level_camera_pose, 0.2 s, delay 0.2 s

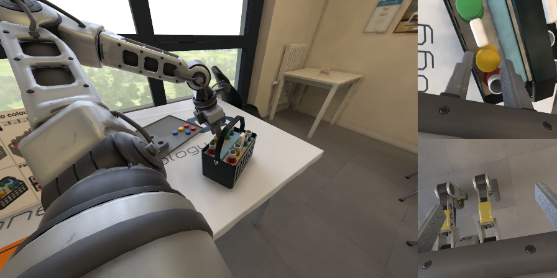R 369 145 -91, 0 100 0, 53 0 -85, 110. L 28 273 409, 28 95 14, 42 1 -91, 33. Base. Head 58 36. Camera 1192, 0 59 81, 100 0 0
R592536227500600500553500415110 L507568352528595514542501409033 B500500500 E500500

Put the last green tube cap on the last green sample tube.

L498555356528595514542501409033
